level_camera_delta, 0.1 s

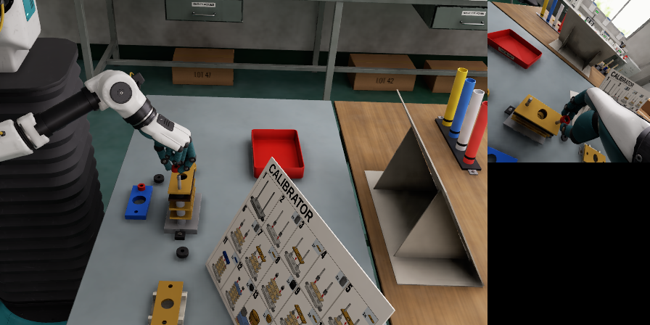R -136 698 953, 0 100 0, 100 0 -2, 12, tips 15 32 124, 25 59 126, 6 60 126, -11 42 56, -22 42 51. Base. Camera 1683, 2 58 81, 100 -3 0

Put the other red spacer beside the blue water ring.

R477505518500500500488t502511497i499494498m500494498r500500500l500500500 B500500500
